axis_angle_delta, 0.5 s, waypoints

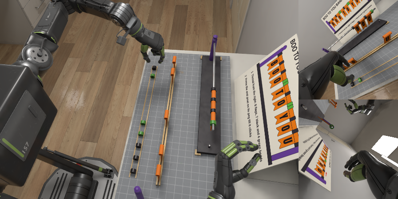R 733 8 239, 83 55 12, -56 79 27, 6, tips 15 36 124, 21 58 125, 4 58 125, -13 58 122, -28 60 109. L 409 405 138, 0 0 -100, -100 -1 0, 17, tips 15 -24 124, 15 -69 126, 6 -43 74, -10 -40 66, -21 -39 60. Base. Camera 561 -283 844, -16 57 -81, 98 17 -7

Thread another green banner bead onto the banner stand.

right position: 0.1 0.0 -0.1; rotation: -0.15 0.87 -0.47 0.1; gripper: 0.7; index: 0.0 -0.1 0.0; middle: 0.0 0.0 0.0; ring: 0.0 0.0 0.0; little: 0.0 0.0 0.0
left position: -1.5 1.9 -7.9; rotation: -0.83 0.52 0.18 0.2; gripper: 1.8; thumb: 0.0 0.0 0.1; middle: 0.0 0.0 0.0; ring: 0.0 0.0 0.0; little: 0.0 0.0 0.0
